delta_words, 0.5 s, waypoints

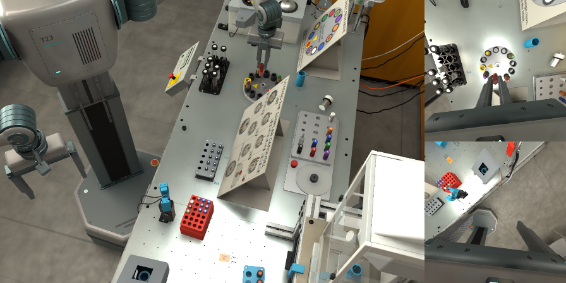R -412 949 505, 0 100 0, -90 0 -44, 128. L 195 1187 1161, 0 100 0, 96 0 -27, 15. Base. Camera 2254, 0 83 56, 100 0 0

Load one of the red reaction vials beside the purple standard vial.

R right 0 tipaway 0 L left 45 down 24 away 33 tipaway 0 close 15 B500500500
